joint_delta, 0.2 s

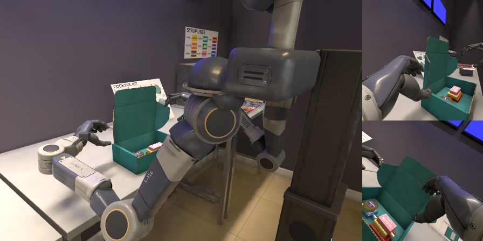R joints 68 17 -69 128 40 -51 -14, 487 -107 1091, 62 35 -70, 61 35 71, 70, tips 15 4 124, 21 89 125, 4 89 125, -12 90 121, -28 92 108. L joints 54 40 -46 70 -64 73 136, 550 190 1039, 6 -89 -46, -71 29 -64, 52, tips 15 -15 124, 21 -81 125, 4 -82 125, -12 -82 122, -27 -83 109. Torso joints 611. Base. Camera -174 609 1368, 62 -72 -31, -75 -66 4

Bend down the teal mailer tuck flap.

R366551548520340456674501t500500500i500501500m500500500l500500500 L473539502448533522553493t501494499i500504500m500502500r500503500l500502500 B500500500
